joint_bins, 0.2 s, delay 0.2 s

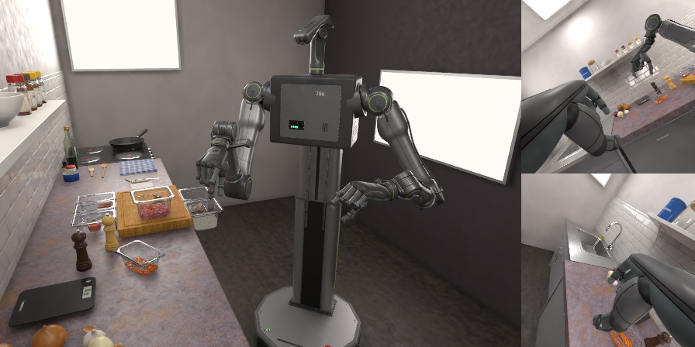R joints 26 1 130 4 -103 1, 618 -179 281, 26 4 -96, 95 17 26, 47, tips 18 11 148, 18 100 149, 8 52 88, -12 48 79, -26 47 71. L joints -2 32 126 79 -45 -34, 518 222 240, 45 -55 -71, -50 50 -71, 30, tips 18 -23 148, 18 -89 149, 8 -52 88, -12 -48 78, -25 -47 70. Torso joints 942. Camera 1582 399 722, -87 -37 -32, -39 92 0

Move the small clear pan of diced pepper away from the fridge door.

done
